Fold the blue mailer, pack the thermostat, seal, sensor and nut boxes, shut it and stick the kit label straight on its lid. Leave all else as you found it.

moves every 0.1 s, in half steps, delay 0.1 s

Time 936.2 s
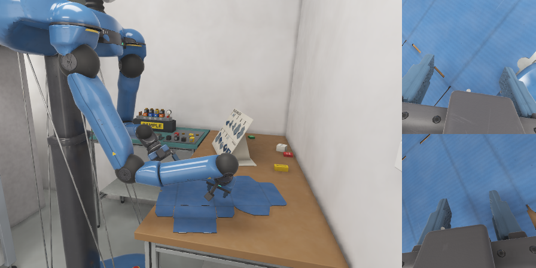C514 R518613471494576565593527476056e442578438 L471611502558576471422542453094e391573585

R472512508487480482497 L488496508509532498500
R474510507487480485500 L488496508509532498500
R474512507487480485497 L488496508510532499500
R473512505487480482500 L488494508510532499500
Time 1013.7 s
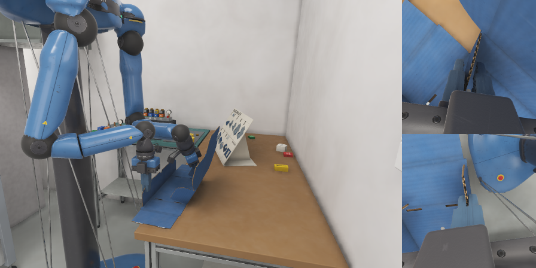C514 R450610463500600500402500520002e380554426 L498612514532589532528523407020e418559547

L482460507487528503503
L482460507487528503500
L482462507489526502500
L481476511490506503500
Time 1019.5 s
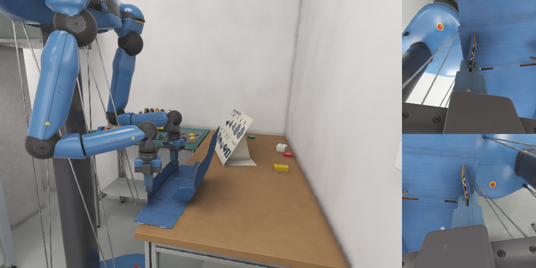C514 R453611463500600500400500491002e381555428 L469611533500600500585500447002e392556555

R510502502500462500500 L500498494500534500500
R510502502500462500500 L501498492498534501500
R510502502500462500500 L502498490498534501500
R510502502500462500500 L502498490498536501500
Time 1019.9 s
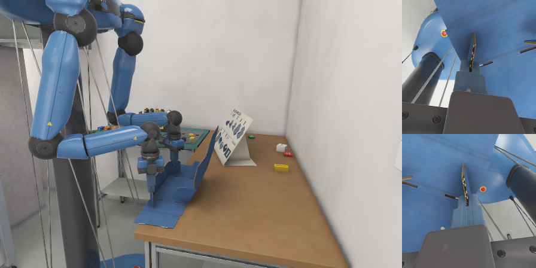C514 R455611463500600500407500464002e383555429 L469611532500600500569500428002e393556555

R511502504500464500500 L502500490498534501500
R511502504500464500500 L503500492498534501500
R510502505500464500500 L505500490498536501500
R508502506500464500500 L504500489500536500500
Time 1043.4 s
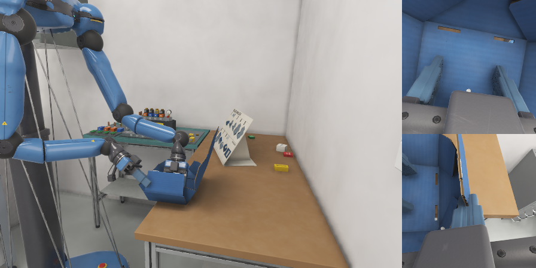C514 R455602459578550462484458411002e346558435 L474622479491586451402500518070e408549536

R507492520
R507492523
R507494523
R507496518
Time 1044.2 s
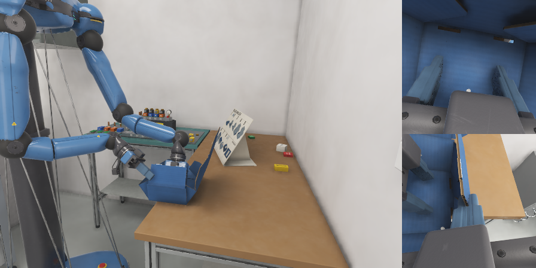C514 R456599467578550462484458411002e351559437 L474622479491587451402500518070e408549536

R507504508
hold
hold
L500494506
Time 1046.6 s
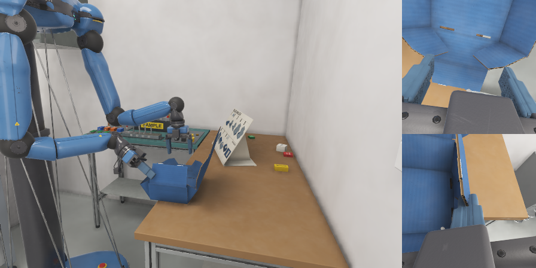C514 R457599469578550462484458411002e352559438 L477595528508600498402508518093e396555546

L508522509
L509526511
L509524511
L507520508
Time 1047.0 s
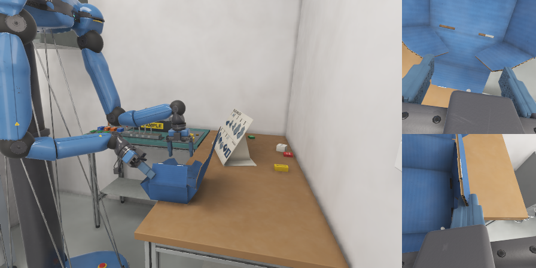C514 R457599469578550462484458411002e352559438 L478599530508600498402508518093e396555546

L503518503502502499500
L502514499
L503512497499500498500
L506512498
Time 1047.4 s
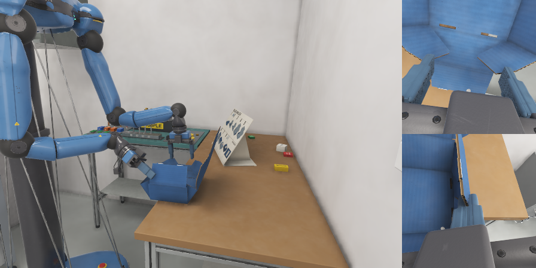C514 R457599469578550462484458411002e352559438 L479602531509600499402509519093e396555547

L507512499
L511514498500500497500
L513514497500500494500
L513514497499500493500
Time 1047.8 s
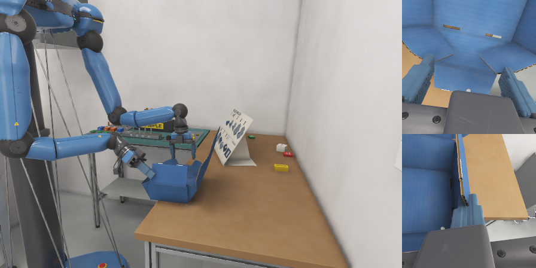C514 R457599469578550462484458411002e352559438 L481602530509600499402509519093e398554546

L513514497498498491500
L513514497498498491500
L512514495498500491500
L512514495498500491500
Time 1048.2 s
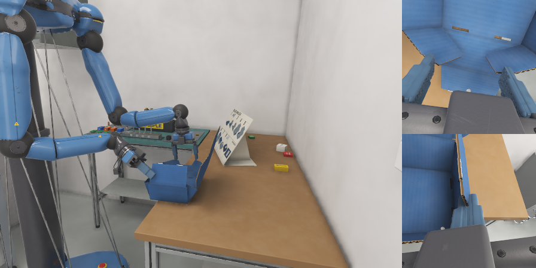C514 R457599469578550462484458411002e352559438 L485603530514599498403514519093e399554546

L510514497498500491500
L503514497499498493500
L497512500499498496500
hold
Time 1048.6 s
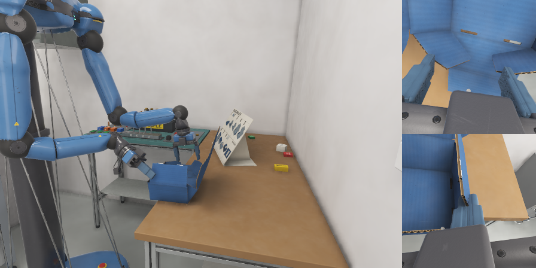C514 R457599469579550463484458411002e352559438 L487604529518598497403519518092e398554546

L497508500
L497510500500500500500
L497512503501498507500
L497514503500496513493
L497514503500496513500
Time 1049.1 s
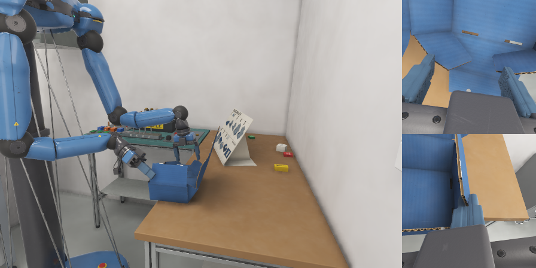C514 R457599469579550463484458411002e352559438 L487604530517599497403517518092e399554546

L496512501501498510487
hold
L492512499500500503481
L493512501500500500500
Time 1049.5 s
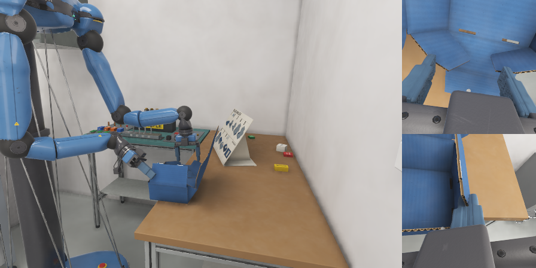C514 R457599469578550463484458411002e352559438 L487605530510599498402511516082e402553546

L493510501500500500495
L493512501
L494512500500500503495
L492512499
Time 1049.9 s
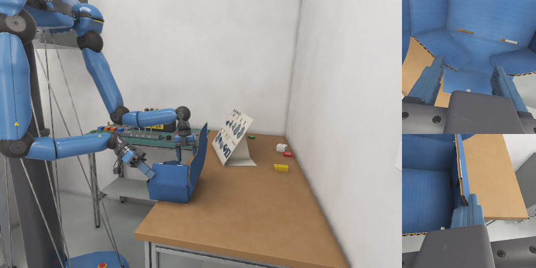C514 R457599469578550463484458411002e352559438 L486605530512599498402512516068e401553546

L492512499501500502495
L492512499
L492512499500500503495
L492514499
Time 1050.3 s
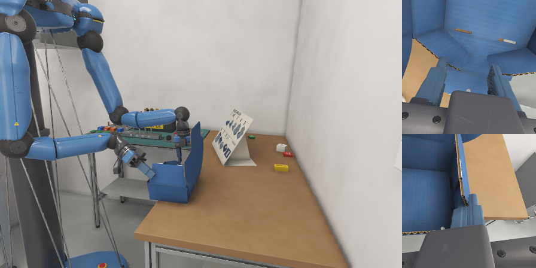C514 R457599469578550463484458411002e352559438 L485606530512599499402512516057e400554546

L494512500498500504496
L493514501500500506500
L493514501502500506496
L493514501501500507500
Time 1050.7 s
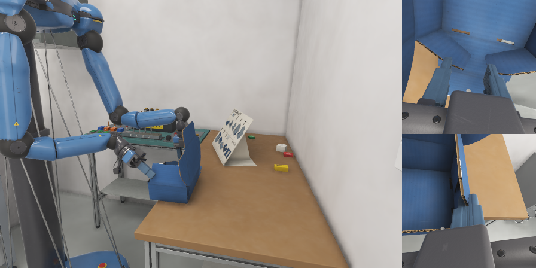C514 R457599469578550463484458411002e352559438 L484606530511599498402511516047e400554546

L493514501501500507496
L490514501502500509500
L490514501501500510500
L490516501500500513500
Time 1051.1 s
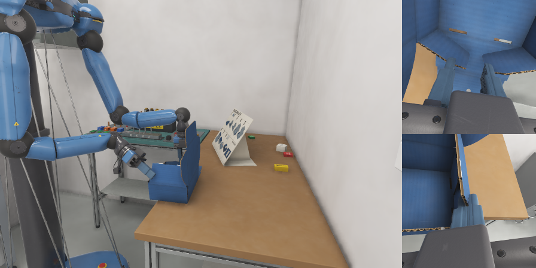C514 R457599469578550463484458411002e352559438 L484607530508600499402508516038e401553546

L490518501502500514500
hold
hold
L493518501500500503495
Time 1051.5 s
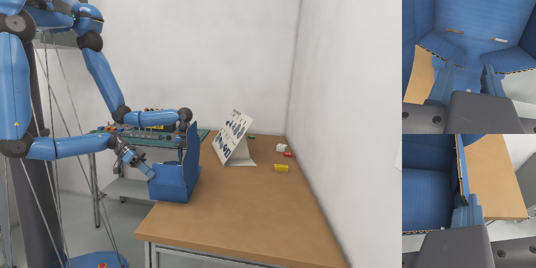C514 R457599469578550463484458411002e352559438 L483607530502600499401503516038e403552546

L494518500500500500500
L496518501499500496500
L496518501499500493506
L496516501499498493500
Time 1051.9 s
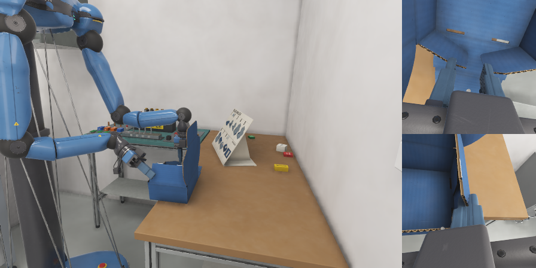C514 R457599469578550463484458411002e352559438 L483607530506600499402506517033e401553546

L496516501499498493500
L496514501500500494500
L494514500499500496500
hold
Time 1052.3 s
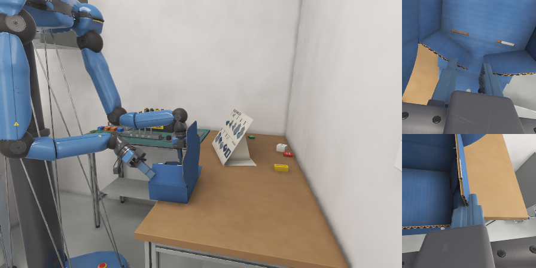C514 R457599469578550463484458411002e352559438 L484607530514599498402515516033e397555547

L493514501
hold
hold
R501504502501500502520
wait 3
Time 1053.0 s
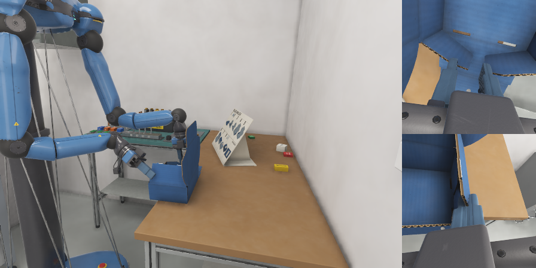C514 R457599469578550463485458411002e352559438 L484608530516599497403517516033e396555547

hold
R502500499
R492494497500502500508
R475488492
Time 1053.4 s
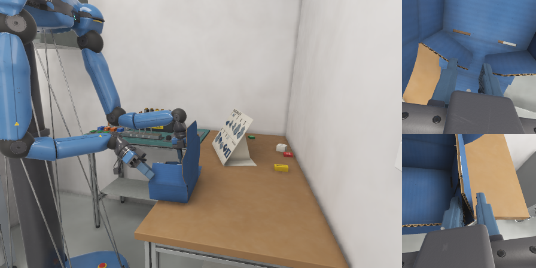C514 R457599469578551463485458410022e352559438 L484608530516599497403517516033e396555547

R461488486507500505505
R454492474518498511500
R460496463526498517506
R475502456527498519500
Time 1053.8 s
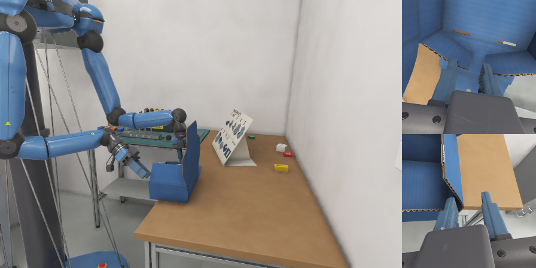C514 R449597466576556466486463408035e345558432 L484608530516599497403517516033e396555547

R485504455527498519505
R488504455527498519500
R488502455527498519506
R488502455527498519500
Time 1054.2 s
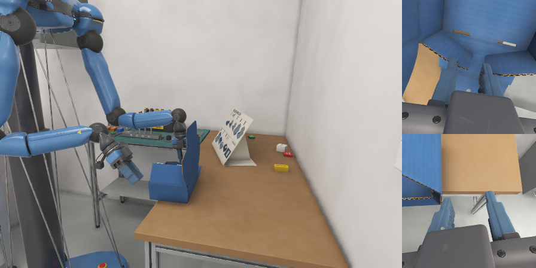C514 R444598456566573481492482402046e333555432 L484608530516599497403517516033e396555547

R490502458526498517506
R494504460526498517500
R503506463527498519508
R511512464527498519500
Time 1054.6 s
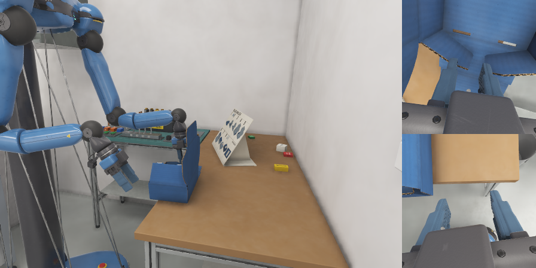C514 R442598446556583499495502400058e329554443 L484608530516599497403517516033e396555547

R518514466527498519509
R521514466527498519500
R518512466527496519508
R517512467527496519500
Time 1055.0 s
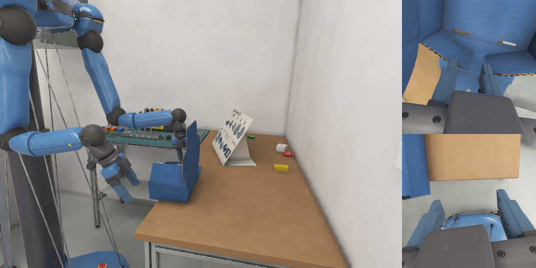C514 R445601439543588518495522403075e343558449 L484608530516599497403517516033e396555547

R522512473527498519505
R532512483527498519500
R546512492527498519504
R556510497527498519500
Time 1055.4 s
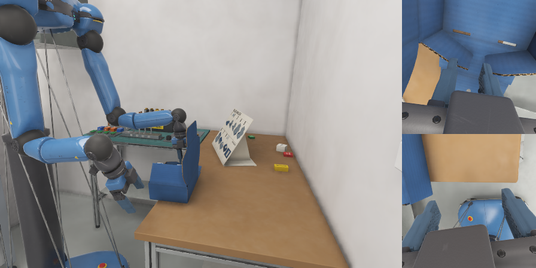C514 R450603433530587538493542410088e360559444 L484608530516599497403517516033e396555547

R552506500523498517500
R540504500517500514500
R524502500511500509500
R511500501
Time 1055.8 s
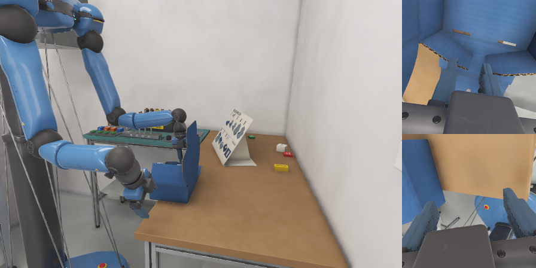C514 R461605433519582554487556418092e377557436 L484608530516599497403516516033e396555547

R503500500
hold
hold
hold
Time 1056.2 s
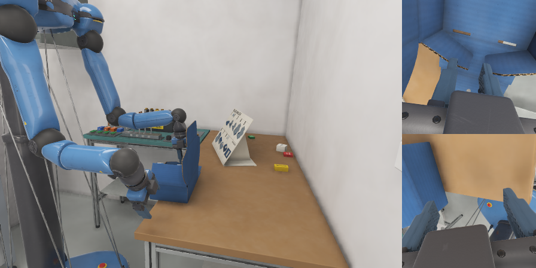C514 R462605433518582555487557419092e380557435 L484608530516599497403517516033e396555547

hold
R501502502
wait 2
R502500499
hold
R503500503
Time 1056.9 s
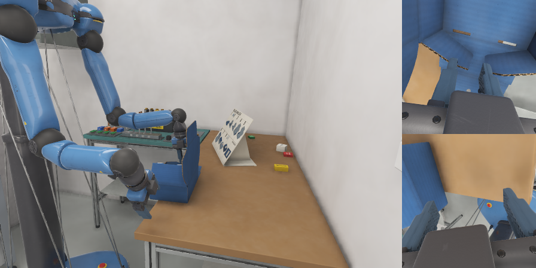C514 R462605433518582555487557419092e380557435 L484608530516599497403517516033e396555547

R505500524
R508500546
R508498559
R507494560
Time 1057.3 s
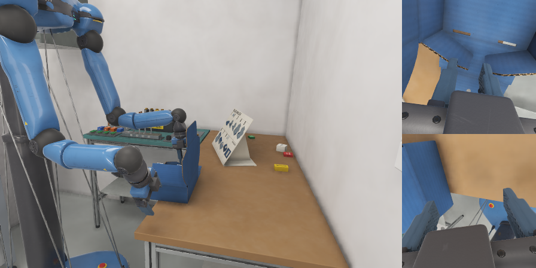C514 R463605439518582555487557419092e379557436 L484608530516599497403517516033e396555547

R506494556
R506496553
R508498552
R510500552502500499500
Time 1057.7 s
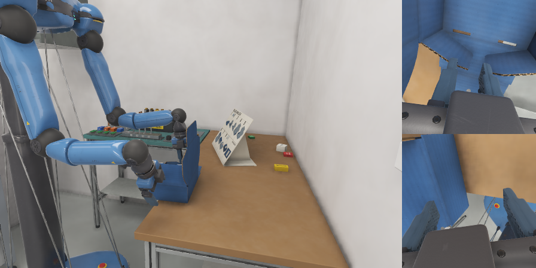C514 R464604452518582555487557419092e377558440 L484608530516599497403517516033e396555547

R511504549
R508508546500500500493
R509500550
R511490556500500500481
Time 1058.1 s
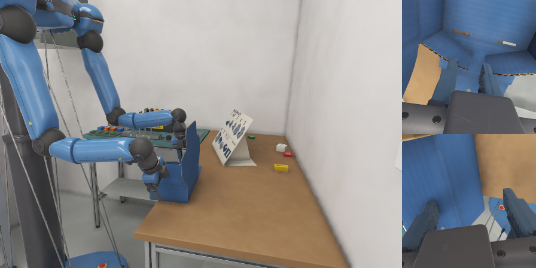C514 R466605462518582555487557419092e377558442 L484608530516599497403517516032e396555547

R509492545
R506504529497500500488
R504512523494500502500
R504512520491500502500
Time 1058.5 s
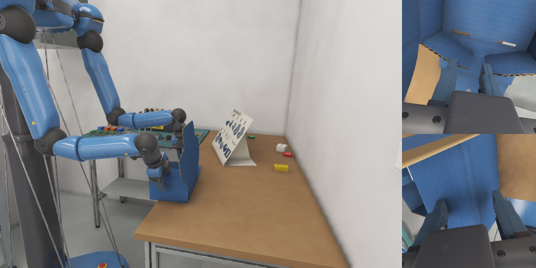C514 R468604471518583554487556418064e377558443 L484608530516599497403517516033e396555547

R503512516489500502500
R503514513486500502495
R502516509484500503500
R502518506484500503495
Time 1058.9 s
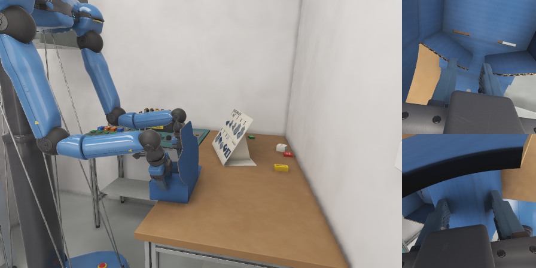C514 R468606473516588545486548413059e379557445 L484608530516599497403517516033e396555547

R501520504484500503500
R502522506484500503497
R501520504484500503500
R501518504484500503500
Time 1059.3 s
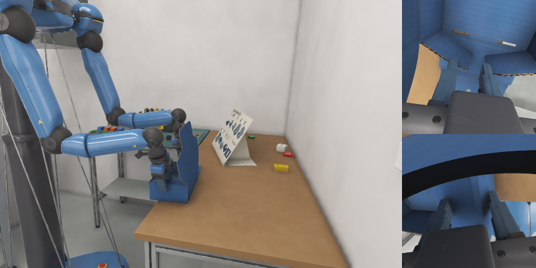C514 R468609473514593533485535407053e380557446 L484608530516599497403517516032e396555547

R503516503487500500500
R503512500493500501500
R503508500496500501500
hold
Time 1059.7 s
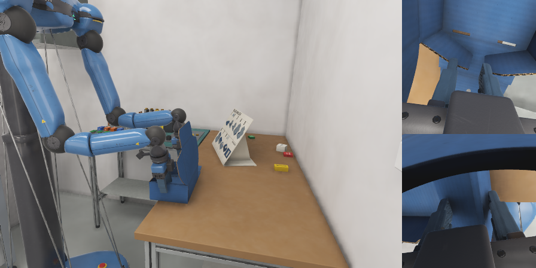C514 R468611473513596524485526405053e382557448 L484608530516599497403516516032e396555547

hold
R502504499497500500492
R500506497493500501490
R502508496490500501488
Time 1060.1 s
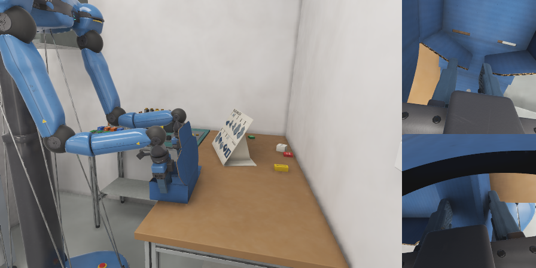C514 R468612473512597522485524404053e382557448 L484608530516599497403516516032e396555547

R500508494489500502500
R500508494486500502500
R500508497486500502490
R499508496487500503490
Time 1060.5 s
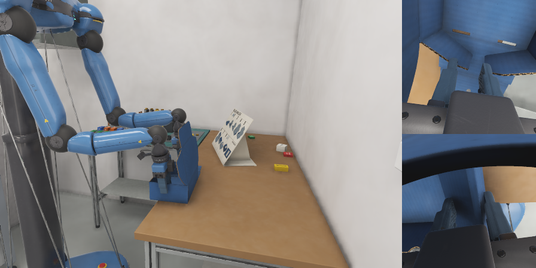C514 R468613471511599512484514402037e383556449 L484608530516599497403516516032e396555547

R502508499487500503490
R502510499487500503500
R501510502489500502490
R502512499493500501500
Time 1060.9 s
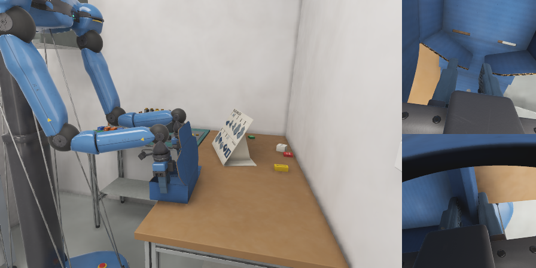C514 R468614470509600502484504401022e385556450 L484608530516599497403516516032e396555547

R502514499496500501500 L496512498500500503500
R500516497496500501500
R499516496
R499516496496500501506
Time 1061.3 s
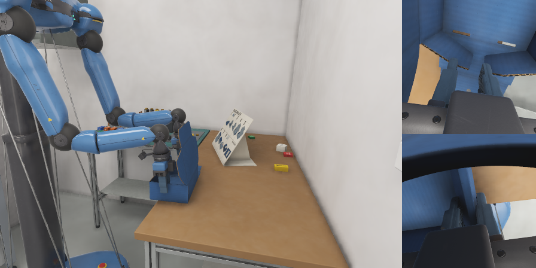C514 R468614470509600501484502401022e385556451 L484608530517599497403517516032e396555547

hold
hold
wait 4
R500510500496500501515
R500504503496500501513
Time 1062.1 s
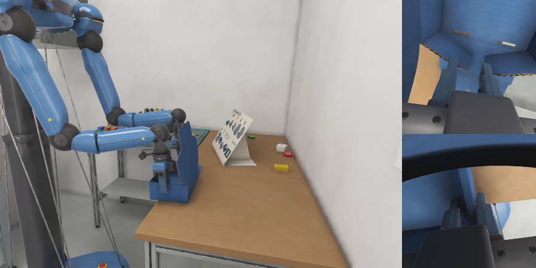C514 R467614470509600500484502401029e385556451 L484608530516599497403517516032e396555547

R503496503
R503498503
R503510503
R504520502
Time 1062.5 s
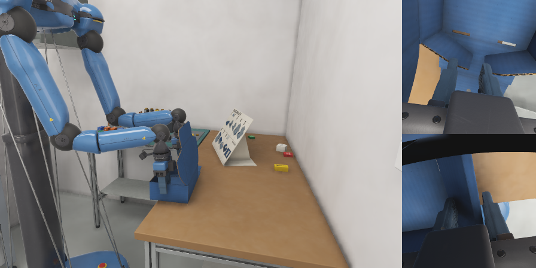C514 R468614471509600499484500401035e385556451 L484608530516599497403516516032e396555547

R503524500
R501524502
R500516500
hold
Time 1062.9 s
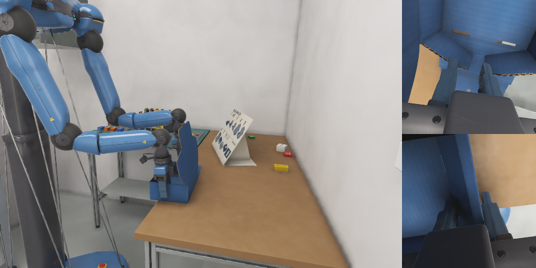C514 R468619471509600499484500401036e386555452 L484608530516599497403516516032e396555547

R502502499500500500505
hold
hold
hold
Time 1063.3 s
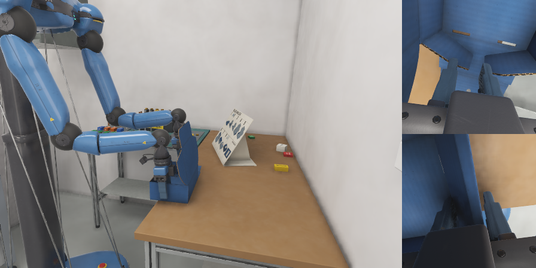C514 R468619471509600499484500401041e386555451 L484608530516599497403516516032e396555547

R502500499500500500497
hold
R502500499500500500507
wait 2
R502502499500500500492
R502500499500500500486
R502500496
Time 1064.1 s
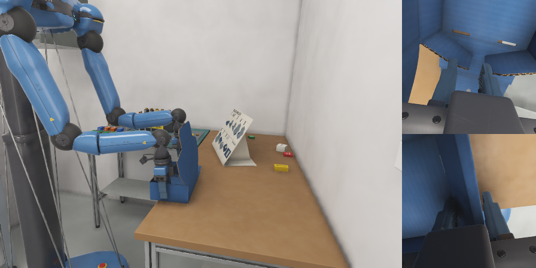C514 R468619471509600499484500401038e386555451 L483608530516599497403516516032e396555547

R500500494500500500480
R499500493
R500498494500500500490
R499502493496500501490 L496512498
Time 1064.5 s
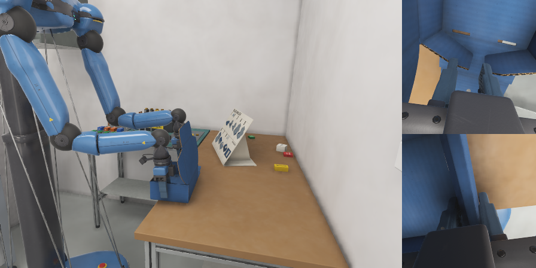C514 R468619470509600500484502401026e385556451 L483608530516599497403516516032e396555547

R499502493494500502490
R499502493494500502490
R499504493496500501490
R500504494496500501490
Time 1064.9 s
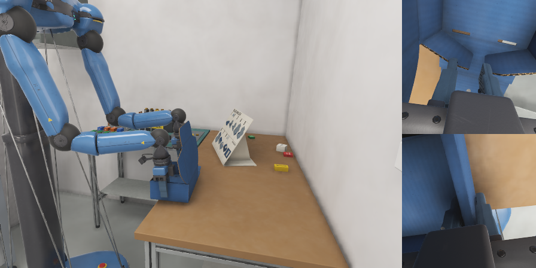C514 R468618469509600501484502401020e385556451 L483608530516599497403516516033e396555547

R499504496494502502491
R500502497494502502491
R500502497496502501492
hold
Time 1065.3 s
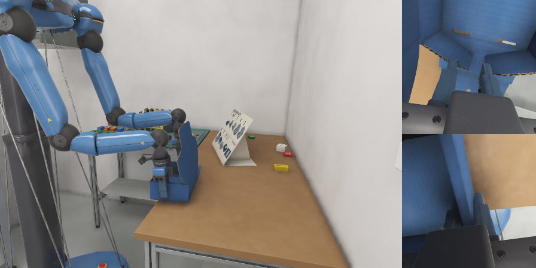C514 R468618469510600501484502401016e384556450 L483608530516599497403516516032e396555547

hold
hold
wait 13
R500504497493502504500
R500504494490502503500
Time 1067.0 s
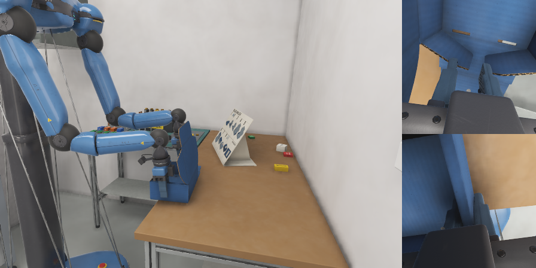C514 R468618469510600500484502401016e384556450 L483608530516599497403516516033e396555547

R500506494487500503500
R499506493484502503500
R498508491483502504500
R497508490483502504500
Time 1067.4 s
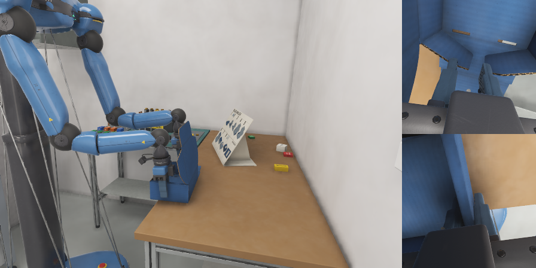C514 R468618468509600496484498401017e385556451 L483608530516599497403517516033e396555547

R498510489480502504500
R497510487480502504500
hold
R498510489483502504500
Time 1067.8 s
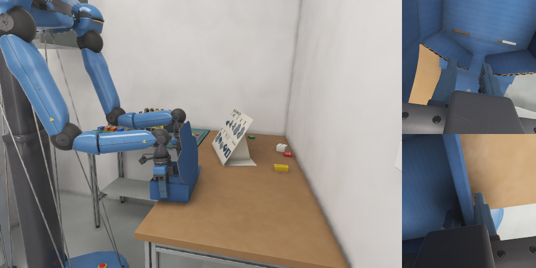C514 R468618468509599493485494401017e386555452 L483608530516599497403517516033e396555547

hold
hold
R499504498493502504514
R500500506498502501500
